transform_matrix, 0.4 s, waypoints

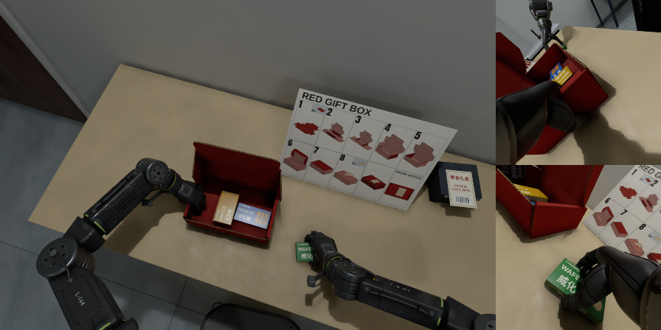R 409 -103 17, -4 20 -98, 96 29 2, 50, tips 14 6 105, 18 69 105, 3 68 105, -11 67 102, -23 67 92. L 473 270 14, -1 0 -100, 10 99 0, 3, tips 13 -32 104, 17 -48 104, 3 -48 103, -11 -48 103, -23 -48 92. Base. Camera 220 43 1027, 38 8 -92, 21 -98 0
right matrix: -0.292 0.956 -0.043 0.409 0.934 0.294 0.202 -0.103 0.205 0.019 -0.979 0.017; gripper: 0.050; thumb: 0.014 0.006 0.105; index: 0.018 0.069 0.105; middle: 0.003 0.068 0.105; ring: -0.011 0.067 0.102; little: -0.023 0.067 0.092
left matrix: -0.995 0.104 -0.005 0.473 0.104 0.995 0.003 0.270 0.006 0.002 -1.000 0.014; gripper: 0.003; thumb: 0.013 -0.032 0.104; index: 0.017 -0.048 0.104; middle: 0.003 -0.048 0.103; ring: -0.011 -0.048 0.103; little: -0.023 -0.048 0.092
base: 0.000 0.000 0.000

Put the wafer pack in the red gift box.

right matrix: -0.292 0.956 -0.043 0.409 0.934 0.294 0.202 -0.103 0.205 0.019 -0.978 0.031; gripper: 0.036; thumb: 0.013 0.020 0.104; index: 0.018 0.061 0.104; middle: 0.003 0.062 0.104; ring: -0.010 0.065 0.102
left matrix: -0.995 0.103 -0.006 0.473 0.103 0.995 0.002 0.270 0.006 0.002 -1.000 0.014; gripper: 0.000; thumb: 0.016 -0.061 0.088; index: 0.017 -0.030 0.095; middle: 0.004 -0.040 0.099; ring: -0.011 -0.046 0.102; little: -0.023 -0.047 0.092
